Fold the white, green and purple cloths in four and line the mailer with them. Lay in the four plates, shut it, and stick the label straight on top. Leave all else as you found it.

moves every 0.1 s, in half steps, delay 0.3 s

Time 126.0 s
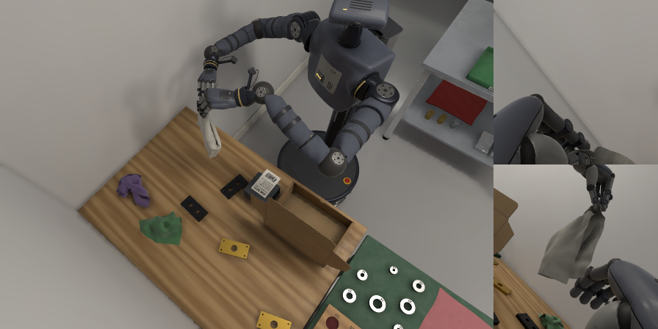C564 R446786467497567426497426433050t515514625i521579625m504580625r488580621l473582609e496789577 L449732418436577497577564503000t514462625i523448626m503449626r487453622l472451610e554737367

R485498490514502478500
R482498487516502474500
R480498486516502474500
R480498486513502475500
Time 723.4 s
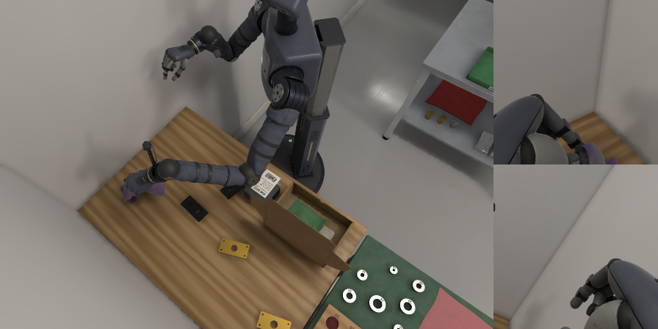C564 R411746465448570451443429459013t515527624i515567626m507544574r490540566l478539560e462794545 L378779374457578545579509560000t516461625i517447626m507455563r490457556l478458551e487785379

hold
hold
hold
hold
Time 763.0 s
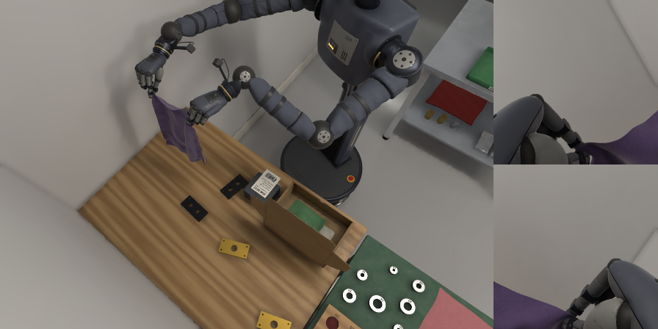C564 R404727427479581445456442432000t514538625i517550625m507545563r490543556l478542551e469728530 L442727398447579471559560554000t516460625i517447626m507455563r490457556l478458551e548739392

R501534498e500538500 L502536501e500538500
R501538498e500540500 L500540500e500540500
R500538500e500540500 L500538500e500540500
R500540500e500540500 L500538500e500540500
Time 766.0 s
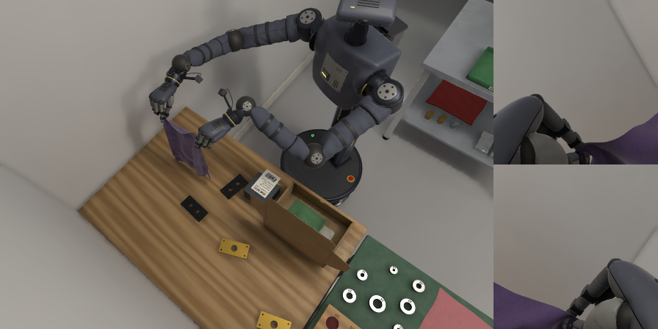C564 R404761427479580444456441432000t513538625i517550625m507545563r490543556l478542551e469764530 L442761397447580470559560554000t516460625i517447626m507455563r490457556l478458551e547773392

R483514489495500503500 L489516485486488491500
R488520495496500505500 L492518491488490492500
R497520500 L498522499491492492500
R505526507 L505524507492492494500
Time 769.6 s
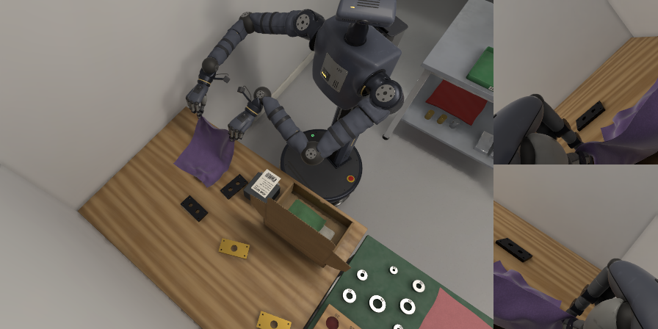C564 R430806462490591459450460423000t513538625i517550625m507545563r490543556l478542551e485773571 L469806432477592469567538564000t516460625i517447626m507455563r490457556l478458551e549786401

R513514519503500497500 L514512517503500497500e493486499
R509508511503500497500 L509506511503500497500e496490499
R505502504 Le497494500
L502502501
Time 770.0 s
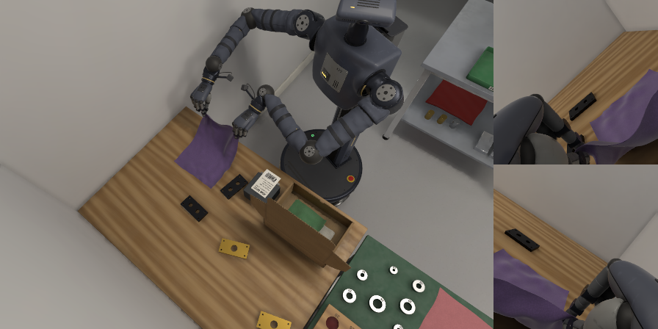C564 R434810467493592462449463422000t513538625i517550625m507545563r490543556l478542551e487771575 L473810437479594472568535565000t516460625i517447626m507455563r490457556l478458551e547783401

hold
hold
hold
hold
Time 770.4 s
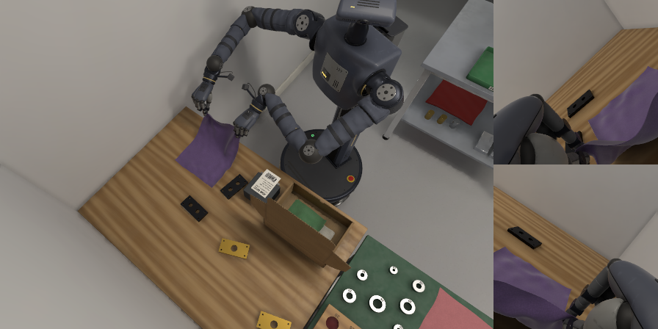C564 R434811468493592462449464422000t513538625i517550625m507545563r490543556l478542551e487771575 L474810438480594473568534565000t516460625i517447626m507455563r490457556l478458551e547782401

hold
hold
hold
hold
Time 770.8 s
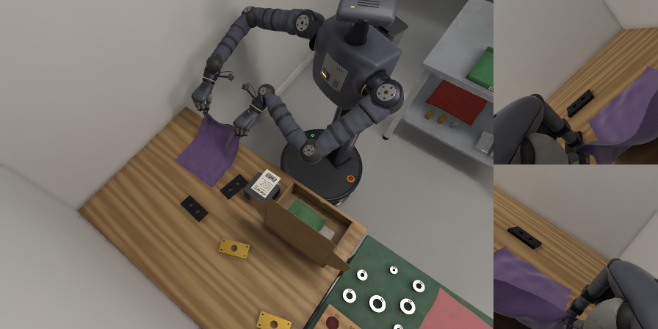C564 R434810468493592462449464422000t513538625i517550625m507545563r490543556l478542551e487771575 L474810438480594473568533565000t516460625i517447626m507455563r490457556l478458551e547782401

hold
hold
R499506502 L501506498
R496512502 L500514497502500501500
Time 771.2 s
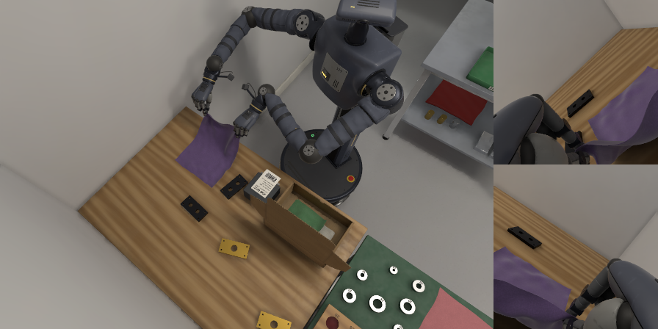C564 R434810468493592462449464422000t513538625i517550625m507545563r490543556l478542551e487771575 L474810438480594473568533565000t516460625i517447626m507455563r490457556l478458551e547782401

R493524499 L500526494502502504500
R490532497 L498534490502502504500
R488536490 L494534485
R486532486 L491532482503500503500
R483526480 L487526478
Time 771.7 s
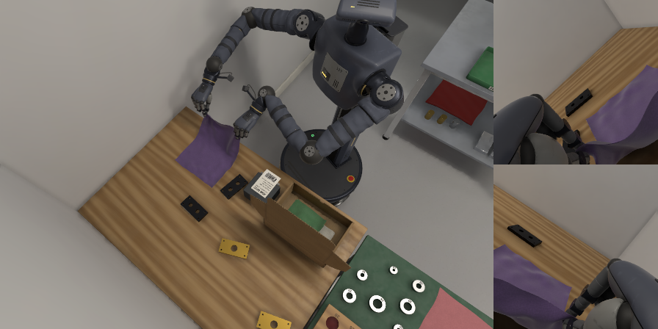C564 R433814468493592462449465422000t513538625i517550625m507545563r490543556l478542551e487773574 L474814437478594474568534565000t516460625i517447626m507455563r490457556l478458551e549785400

R481520476 L482522475e503498490
R479518472 L478518471
R478518471 L476516469
R476516469 L476514469
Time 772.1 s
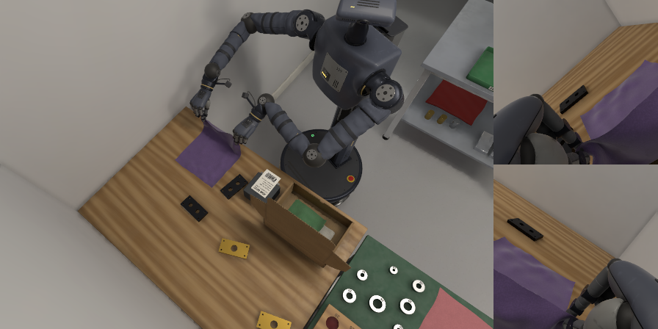C564 R430821465494592462449464422000t513538625i517550625m507545563r490543556l478542551e485778569 L471821433477594475567534566000t516460625i517447626m507455563r490457556l478458551e551787398

R476514469 L477514468
R476514469 L477512468
R476512469 L478510471
R476510469 L476510469
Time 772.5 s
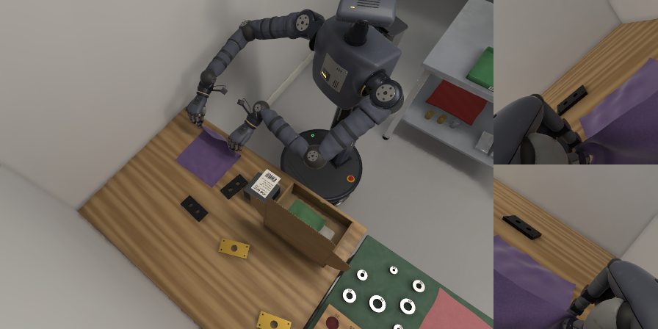C564 R425825458494592462449465422000t513538625i517550625m507545563r490543556l478542551e483782560 L466824426477594475567534566000t516460625i517447626m507455563r490457556l478458551e551786397

R475508468 L476510467e498490493
R477512468 L477510465
R479514469 L479512466
R479514469502500501500 L479514469
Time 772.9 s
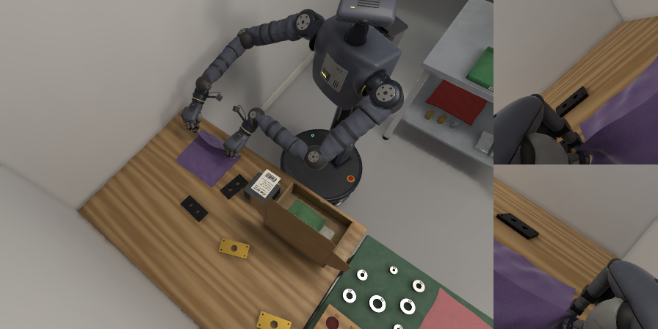C564 R419827452494592462449464422000t513538625i517550625m507545563r490543556l478542551e481784551 L461827420477594475567534566000t516460625i517447626m507455563r490457556l478458551e551785396

R478512471502502504500 L478514471
R479516472502502504500 L478516471
R479518472503502505500 L479516469
R480516470503502505500 L479516472
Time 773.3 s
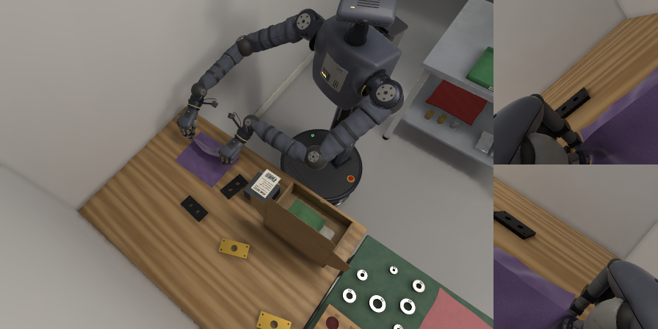C564 R414830445493593463449465421000t513538625i517550625m507545563r490543556l478542551e479786541 L456830413477594475567534566000t516460625i517447626m507455563r490457556l478458551e551784396

R480516470503502505500 L479516472
R480514470503502505500 L479516472
R479514469503502505500 L478516471e491492508
R477516468 L476516469e489490509
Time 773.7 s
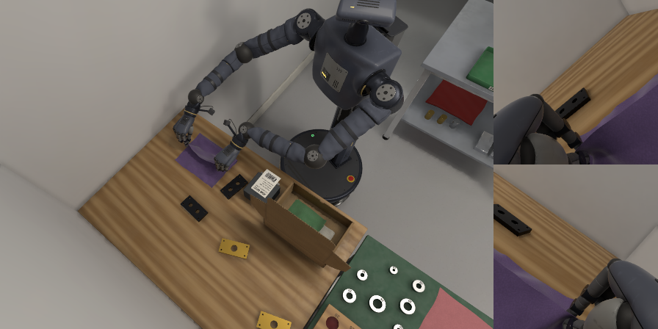C564 R410834439490593465449465421000t513538625i517550625m507545563r490543556l478542551e479787532 L451833406477594475568534566000t516460625i517447626m507455563r490457556l478458551e550784397

R477514468503502503500 L477514468
R477514468503502503500 L479514469
R478512471502502504500 L479512472
R484510479 L486510480
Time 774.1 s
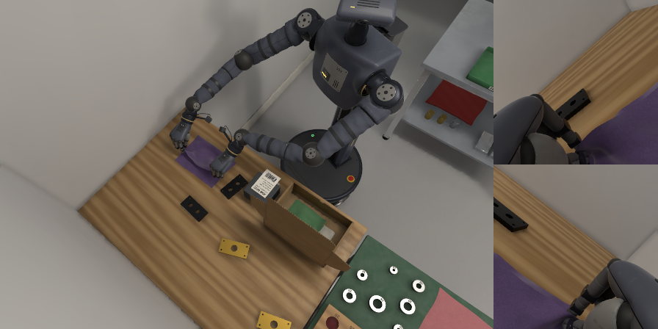C564 R405837432487593467449465421000t513538625i517550625m507545563r490543556l478542551e479786519 L446837400477594475568534566000t516460625i517447626m507455563r490457556l478458551e548783399

R491506489 L492506488
R495502496502502501500
hold
L500498500
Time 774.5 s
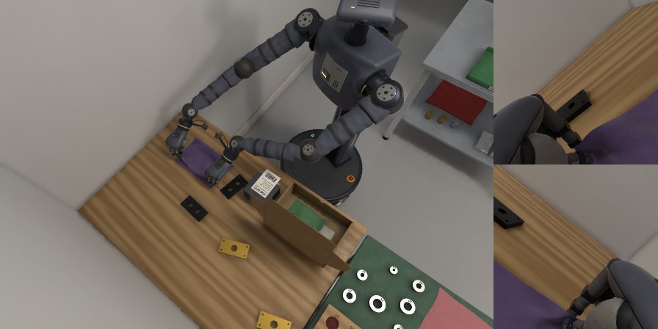C564 R400840427485594468449465421000t513538625i517550625m507545563r490543556l478542551e479783507 L442840394477594476568534566000t516460625i517447626m507455563r490457556l478458551e546782402

hold
R500500500
hold
Rt503516494i503485494m500500501r500500501 Lt501485494i502517494m500500501r500500501
